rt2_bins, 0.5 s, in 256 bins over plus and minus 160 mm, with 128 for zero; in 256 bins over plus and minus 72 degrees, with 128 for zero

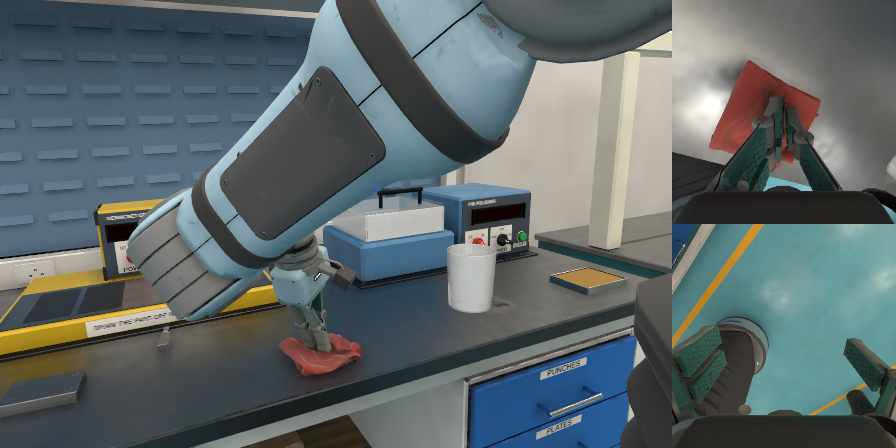R 521 -387 180, 0 0 -100, 0 -100 0, 120. L 391 501 26, 29 -4 -96, 95 -13 29, 2. Camera -171 233 339, 90 37 -21, 37 -93 -4

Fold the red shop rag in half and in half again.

0 128 128 128 128 128 128 0 127 129 133 127 115 128 251
